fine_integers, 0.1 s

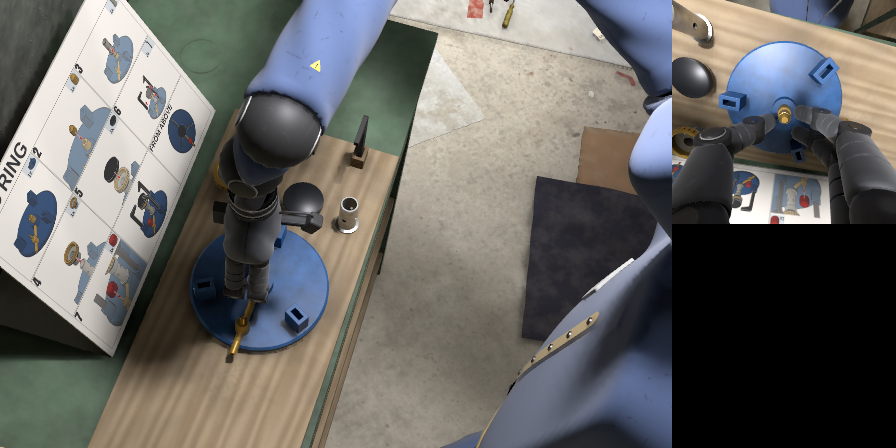R 542 141 74, -1 1 -100, -50 87 1, 22, tips 0 -23 176, 15 22 178, -15 22 178. Camera 103 640 1428, 26 -40 -88, -78 -63 6
54160,14092,7443,8146,-30292,-109,2212,0,-2272,17613,1517,2215,17841,-1517,2166,17784

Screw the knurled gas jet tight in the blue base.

53954,14303,7532,14528,-27787,-77,2163,0,-2282,17610,1517,2200,17857,-1517,2176,17779
